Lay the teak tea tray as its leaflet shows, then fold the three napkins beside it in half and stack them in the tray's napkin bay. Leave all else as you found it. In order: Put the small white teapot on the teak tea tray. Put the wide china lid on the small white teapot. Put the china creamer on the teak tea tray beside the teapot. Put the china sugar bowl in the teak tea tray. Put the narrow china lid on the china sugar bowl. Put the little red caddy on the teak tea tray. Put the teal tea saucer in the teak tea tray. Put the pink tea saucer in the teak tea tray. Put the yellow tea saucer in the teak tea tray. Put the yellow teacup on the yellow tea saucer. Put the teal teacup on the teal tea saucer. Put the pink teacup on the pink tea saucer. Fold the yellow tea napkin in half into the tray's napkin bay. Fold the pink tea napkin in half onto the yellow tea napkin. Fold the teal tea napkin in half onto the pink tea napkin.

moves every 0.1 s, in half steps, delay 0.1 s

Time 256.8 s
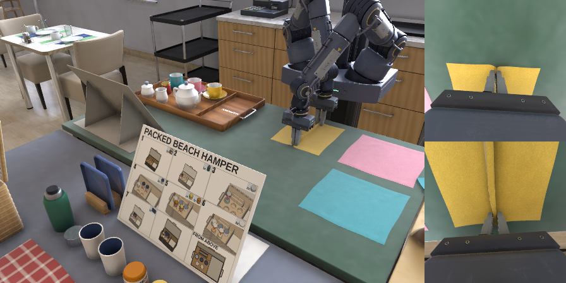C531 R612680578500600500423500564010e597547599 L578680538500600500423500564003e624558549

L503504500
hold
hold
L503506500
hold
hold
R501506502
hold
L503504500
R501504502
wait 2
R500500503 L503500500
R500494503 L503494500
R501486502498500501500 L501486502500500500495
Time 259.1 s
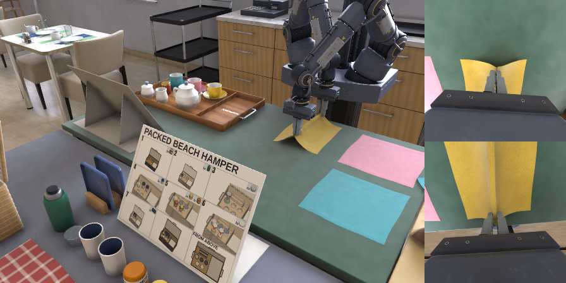C531 R612666578500600500423500564010e594538607 L578666538500600500423500564002e629550552

R500466503 L501466502
R500464503 L501464502
R500464500 L501464502
R500464500 L500464503
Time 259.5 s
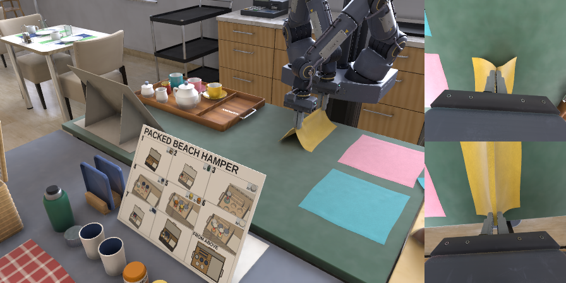C531 R612659578500600500423500564010e591533613 L578659538500600500423500564002e632546553

R501466502 L500466503
R501466502 L500464503
R501466502 L501464502
R501464502 L501464502
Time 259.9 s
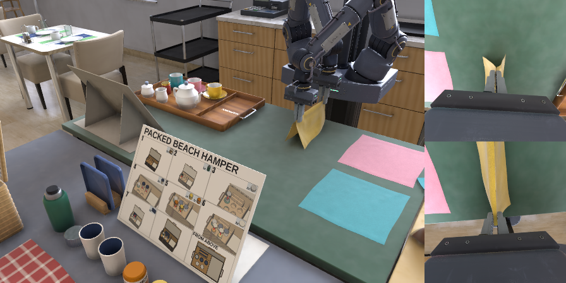C531 R612652578500600500423500564010e589530618 L578652538500600500423500564002e635542555

R501464502 L501466502
R500470503 L500470503
R500476503 L500474500
R501482502500502500500 L500480500
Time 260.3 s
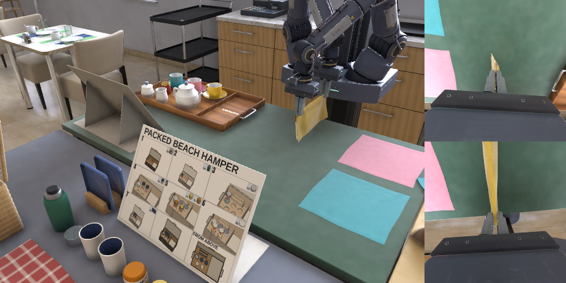C531 R611646578500600499423500564010e588527622 L578646538500600500423500564002e638539556

R501486502 L501486502
R501492502 L501492502
L501496502
hold
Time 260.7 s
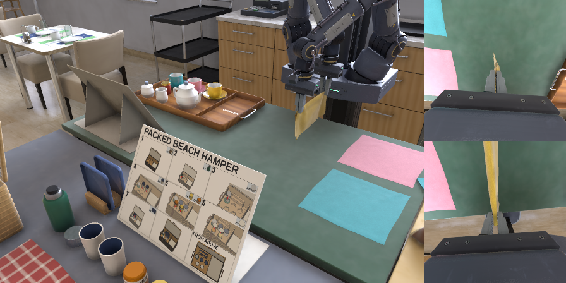C531 R612645578500600500423500564010e588526623 L578645538500600500423500564002e639539556

hold
hold
hold
hold
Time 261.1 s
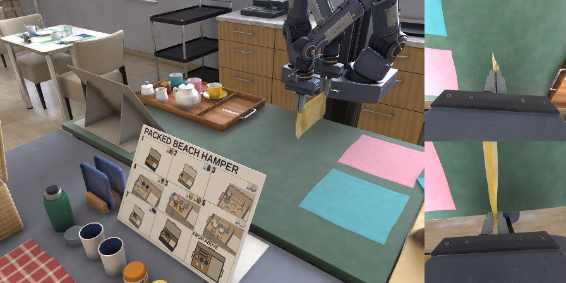C531 R612645578500600500423500564010e588526623 L578645538500600500423500564002e639539556

hold
hold
hold
hold
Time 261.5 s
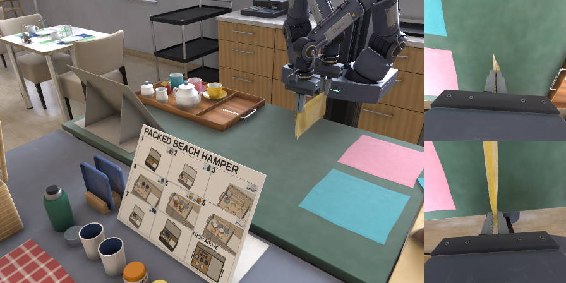C531 R612645578500600500423500564010e588526623 L578645538500600500423500564002e639539556

hold
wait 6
B500494500
B500484500
B500470500
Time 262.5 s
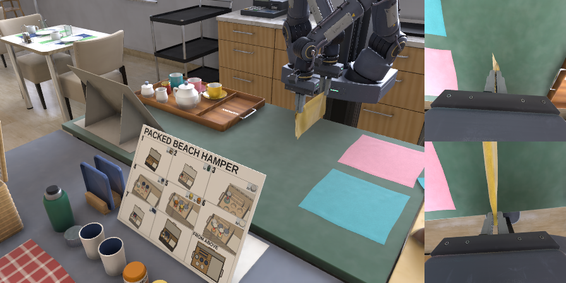C531 R610645579499600500423500564010e586526625 L577645539500600500423500564002e637539558

L495498507 B500458500
B500448500
B500440500
B500436501
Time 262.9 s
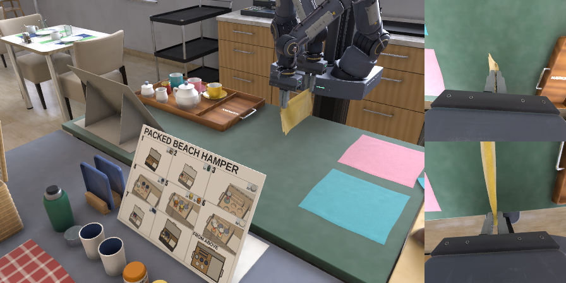C531 R591645595500600500423500564010e570526638 L558645555500600500423500564002e621539571

B500433501
B500434500
B500438500
B500443500
